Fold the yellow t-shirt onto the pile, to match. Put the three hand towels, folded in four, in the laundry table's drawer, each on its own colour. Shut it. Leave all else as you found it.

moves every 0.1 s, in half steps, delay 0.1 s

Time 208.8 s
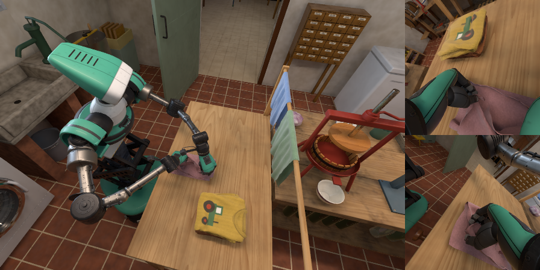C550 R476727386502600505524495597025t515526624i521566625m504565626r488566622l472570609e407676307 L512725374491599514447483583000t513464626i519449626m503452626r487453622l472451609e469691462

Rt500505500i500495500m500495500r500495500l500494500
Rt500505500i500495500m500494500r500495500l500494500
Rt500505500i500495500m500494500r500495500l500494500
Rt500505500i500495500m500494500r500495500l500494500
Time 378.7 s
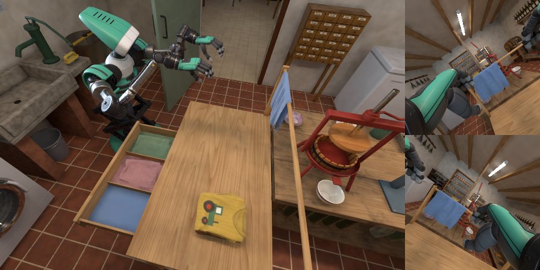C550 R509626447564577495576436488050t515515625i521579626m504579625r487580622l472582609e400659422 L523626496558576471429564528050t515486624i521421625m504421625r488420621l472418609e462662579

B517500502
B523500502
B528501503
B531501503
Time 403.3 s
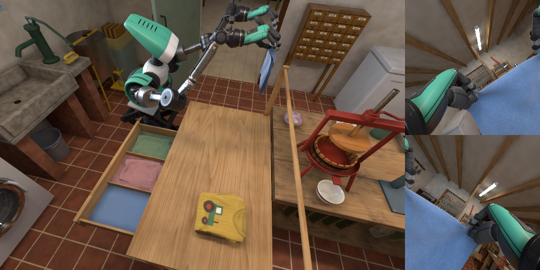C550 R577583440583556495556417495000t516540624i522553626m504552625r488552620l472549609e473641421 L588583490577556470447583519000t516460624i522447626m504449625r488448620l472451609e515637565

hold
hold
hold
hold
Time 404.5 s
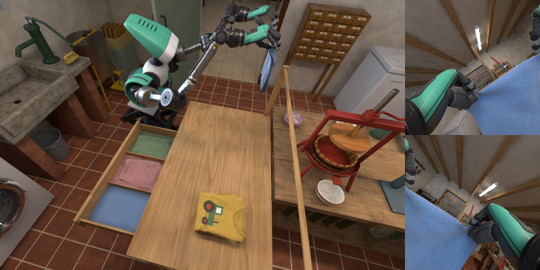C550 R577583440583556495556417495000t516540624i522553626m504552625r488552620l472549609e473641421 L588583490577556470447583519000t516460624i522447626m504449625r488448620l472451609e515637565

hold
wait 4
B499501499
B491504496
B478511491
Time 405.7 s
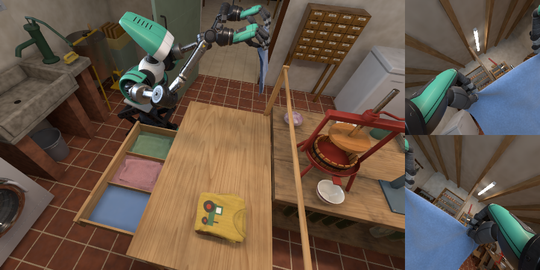C550 R564584444582556492556417493000t516540624i522553626m504552625r488552620l472549609e459641428 L576583493576556467447583521000t516460624i522447626m504449625r488448620l472451609e506637571

B455524481
B464519485
B478511491
hold
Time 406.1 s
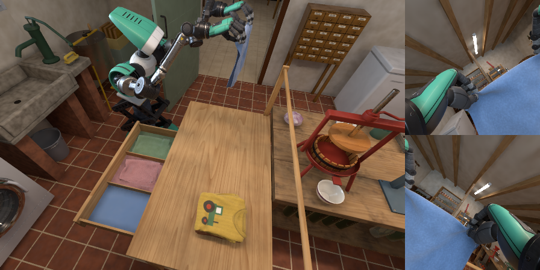C550 R543583451582556488555417491000t516540624i522553626m504552625r488552620l472549609e439641440 L558583500574556463449583523000t516460624i522447626m504449625r488448620l472451609e493637580

hold
hold
hold
hold
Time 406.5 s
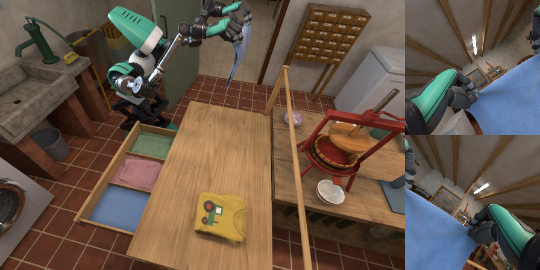C550 R542584450582556487556417490000t516540624i522553626m504552625r488552620l472549609e436641442 L558584499573557463449582524000t516460624i522447626m504449625r488448620l472451609e492637581

hold
hold
hold
hold
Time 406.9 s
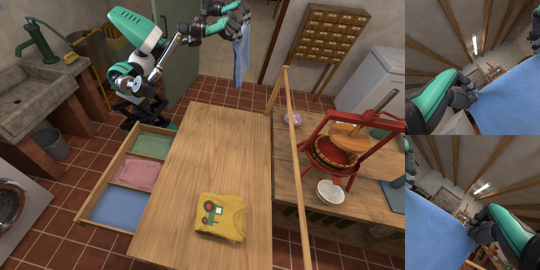C550 R541583452582556487555417490000t516540624i522553626m504552625r488552620l472549609e436641442 L557583500574556462449583524000t516460624i522447626m504449625r488448620l472451609e491637581

hold
hold
hold
L500500500
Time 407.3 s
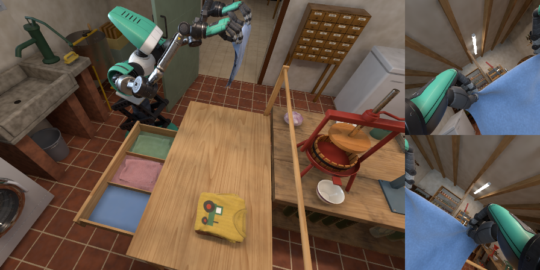C550 R541583451582556487555417490000t516540624i522553626m504552625r488552620l472549609e436641442 L557583500574556462449583524000t516460624i522447626m504449625r488448620l472451609e492637581

hold
R500500500
R502508503501500502500 L502508503
R509528505501498504500 L508528507501498504500
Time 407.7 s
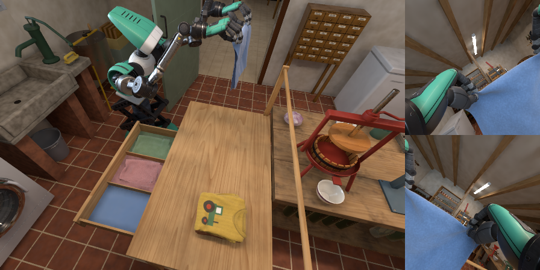C550 R541583451582556487555417490000t516540624i522553626m504552625r488552620l472549609e436641442 L557583500574556462449583524000t516460624i522447626m504449625r488448620l472451609e492637581

R520550509502498506500 L514550512503498507500
R527566512502496509500 L521566514503496510500
R531576513503496510500 L525576516503496510500
R531580513504496512500 L525582518503496510500
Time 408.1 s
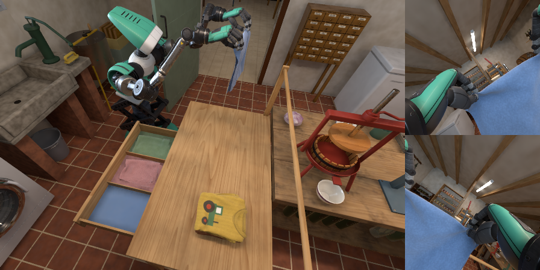C550 R545592453580560489559420490000t516540624i522553626m504552625r488552620l472549609e437646441 L560592501572560464445580524000t516460624i522447626m504449625r488448620l472451609e494642584

R531584513504496512500 L523586520504496512500e515540532
R532586515503494513500 L524586517503496513500
R531586513503496513500 L523584513503496513500
R527584512503496510500e507528497 L522582511504496512500
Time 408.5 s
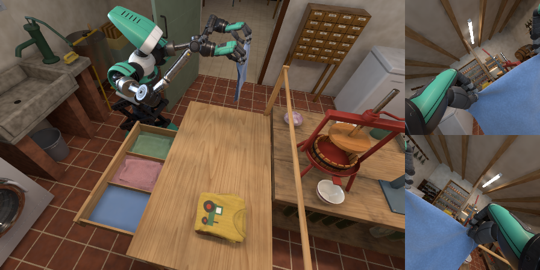C550 R551610456575566493565425490000t516540624i522553626m504552625r488552620l472549609e439653440 L565610505568566468438575524000t516460624i522447626m504449625r488448620l472451609e498651590

R523578507503496510500t501517494e501526494 L517578509503496510500
R518574503503498510500 L513574507503498510500
R515572503502498509500 L511574504503498510500
R515576503502498509500 L511576504503498510500
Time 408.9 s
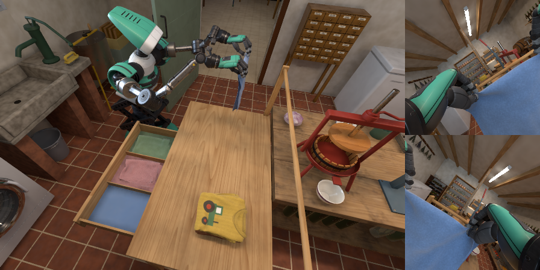C550 R556627458569572496571431490000t516540624i522553626m504552625r488552620l472549609e440659439 L569627507563572471432570524000t516460624i522447626m504449625r488448620l472451609e499659594

R517576502503498510500 L512578503503498510500e503530513
R516576500503498510500 L514576502502498512500e501526514
R513576500502498509500 L511574501503498510500
R510570500502498509500 L508570501502498509500
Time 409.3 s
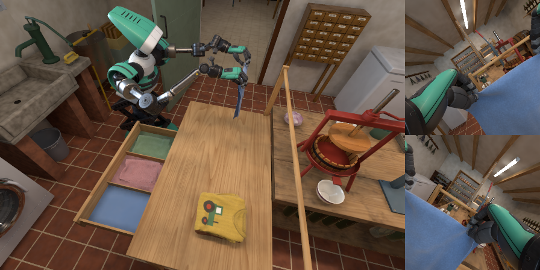C550 R560643458564576499576436490000t516540624i522553626m504553625r488552620l472549609e440665439 L571643508558577473427564524000t516460624i522447626m504449625r488448620l472451609e500666596

R510566500502498509500e499518498 L508564501502500509500
R510558503502498509500 L508558501501500507500
R508550501501500507500 L507550502502498506500
R507542502501500504500 L504540502501498504500
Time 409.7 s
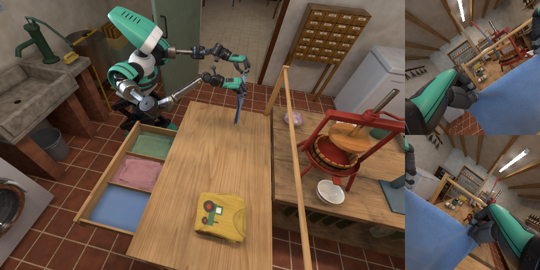C550 R562657458560580500580441490000t516540624i522553626m504553625r488552620l472549609e440670438 L573657508554580474423559524000t516460624i522447626m504449625r488448620l472451609e500671598

R506528501500500503500 L503526500
L500512500501500502500
hold
L498498501
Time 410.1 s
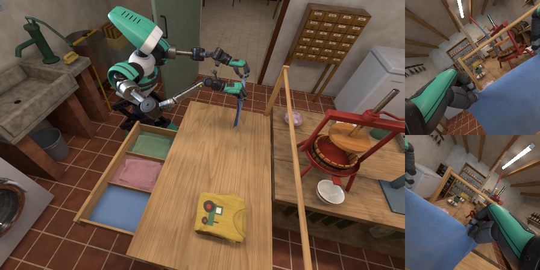C550 R563663458558582501581443490000t516540624i522553626m504553625r488552620l472549609e440672439 L574663508552582476422557524000t516460624i522447626m504449625r488448620l472451609e499674598

hold
hold
hold
hold
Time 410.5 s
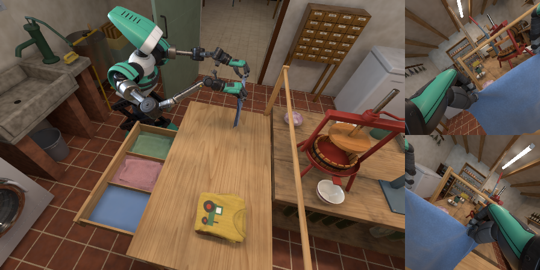C550 R563663458558582500581443490000t516540624i522553626m504553625r488552620l472549609e440672439 L574663508552582476421557524000t516460624i522447626m504449625r488448620l472451609e499674598

hold
hold
hold
hold
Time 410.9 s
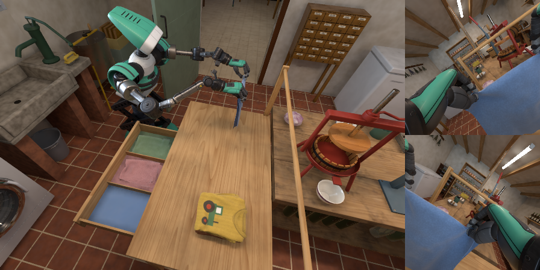C550 R563663458558582500581443490000t516540624i522553626m504553625r488552620l472549609e440672439 L574663508552582476421557524000t516460624i522447626m504449625r488448620l472451609e499674598

hold
R491514502501500502500 L491512502498500501500
R483528504502500503500 L483526504500500503500
R475540504501500504500 L477538506501500504500
R472540507501500504500 L474542506502500506500e496514521
R469544507501500507500 L471546508502500506500
